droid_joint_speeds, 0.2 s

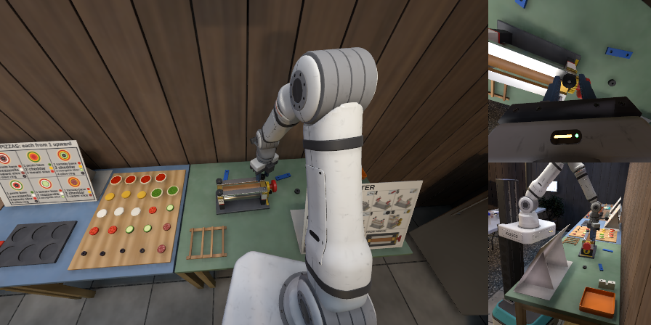R joints -23 32 117 0 30 157, 490 184 150, 1 0 -100, 72 -69 0, 36. Torso joints 602. Base. Camera 0 166 810, 64 13 -76, 20 -98 0

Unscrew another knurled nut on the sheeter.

[0.01, 0.00, -0.01, 0.02, 0.02, -1.62, 1.00, 0.000, 0.000, 0.000, 0.00]
